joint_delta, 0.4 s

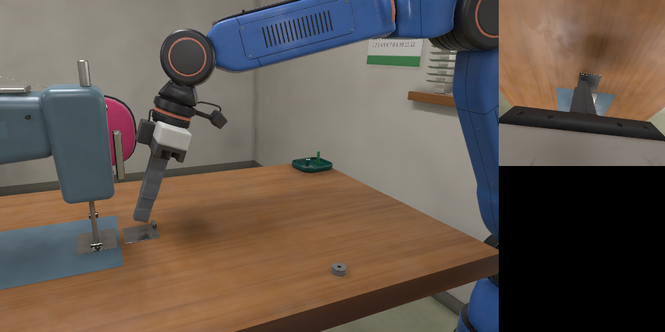R joints -74 21 84 6 56 -18, 468 724 29, 0 34 -94, -100 0 0, 0. Camera -123 774 299, 88 -37 -30, -39 -92 2

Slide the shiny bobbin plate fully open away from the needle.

R504486532503481493500
